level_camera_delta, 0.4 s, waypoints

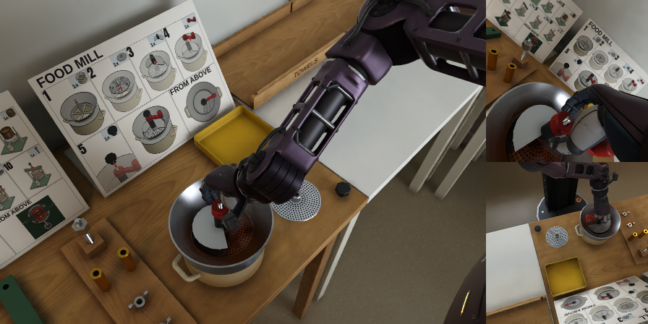R -39 630 380, -4 100 -4, -69 0 72, 40, tips 13 13 105, 20 66 105, 5 65 105, -8 33 56, -18 33 50. Base. Camera 804, 0 79 61, 100 0 0

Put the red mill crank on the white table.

R500500500500500500468t503531491i499482497m499483496r500500498l500500498 B500500500
